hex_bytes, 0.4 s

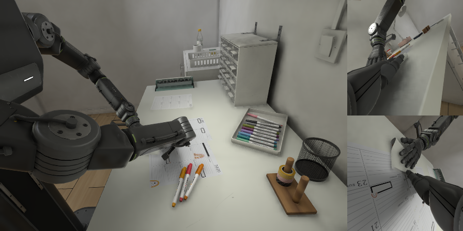R -30 469 511, 25 95 18, -56 -1 83, 26, tips 47 87 63, 22 122 80, 4 129 85, -15 122 82, -33 103 72. L -187 496 569, 14 91 -39, -65 38 66, 25, tips 47 -87 62, 22 -120 81, 4 -129 86, -14 -122 81, -34 -104 70. Camera 1198, -5 51 86, 99 10 0

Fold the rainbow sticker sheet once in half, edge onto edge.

7B377077981384C857B5780080080080A7F38098008008008008008008037FC8128007FF801800800801AFA8008008008008008008008008007F47FB7FF800800800
